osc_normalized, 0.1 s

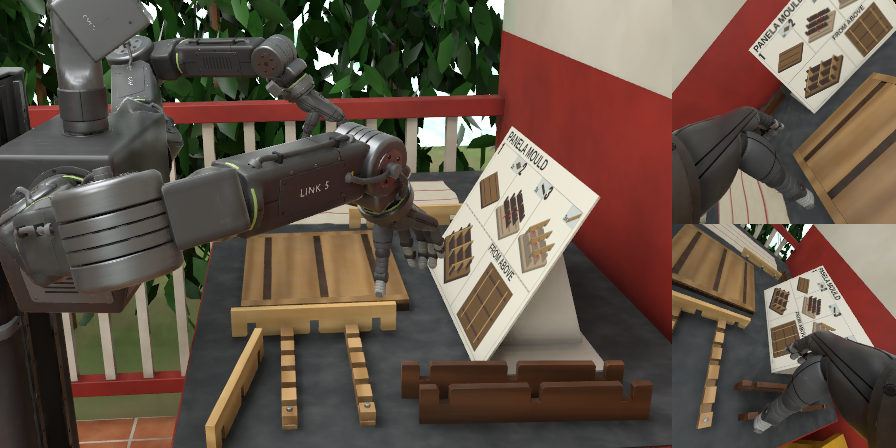R 486 -150 993, 4 1 -100, 47 88 3, 81, tips 13 -10 103, 18 89 104, 3 90 105, -11 90 102, -24 88 86. L 360 407 1007, 0 0 -100, -100 0 0, 81, tips 13 10 103, 18 -89 104, 3 -89 105, -11 -90 102, -24 -88 86. Base. Camera 460 -1084 1392, -5 94 -34, 100 5 -1

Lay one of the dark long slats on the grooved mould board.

[0.000, 0.000, 0.000, 0.000, 0.000, 0.000, -1.00, 0.000, 0.000, 0.000, 0.000, 0.000, 0.000, 0.000, 0.000, 0.000, 0.000, 0.000, 0.000, 0.000, 0.000, 0.000, 0.000, 0.000, 0.000, 0.000, 0.000, 0.000, -1.00, 0.000, 0.000, 0.000, 0.000, 0.000, 0.000, 0.000, 0.000, 0.000, 0.000, 0.000, 0.000, 0.000, 0.000, 0.000, 0.000, 0.000, 0.000]
